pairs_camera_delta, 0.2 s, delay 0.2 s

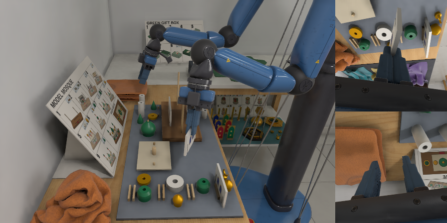R -119 -151 1135, -35 84 41, 21 50 -84, 40. L 69 55 708, -14 98 17, 94 19 -30, 5. Base. Camera 574, 2 -86 -51

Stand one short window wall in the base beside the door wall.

R: position x=+0 y=+0 z=+0 | L: position x=+1 y=-68 z=+39 rotation rx=-3.9 ry=+14.1 rz=+9.3 grip=-5 | base forward=+0 left=+0 turn_left=+0.0
